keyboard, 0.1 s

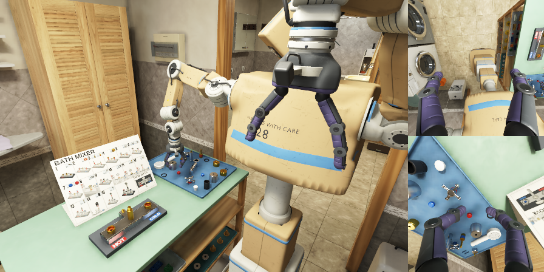R -145 636 1037, -2 100 9, -98 0 -19, 37, tips 0 -27 146, 0 27 146. L 147 164 335, -1 100 -1, -77 0 63, 126, tips 0 75 146, 0 -74 147. Base. Camera 759, 0 40 91, 100 -1 0

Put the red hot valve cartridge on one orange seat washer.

R> d10 r1 w21 e2
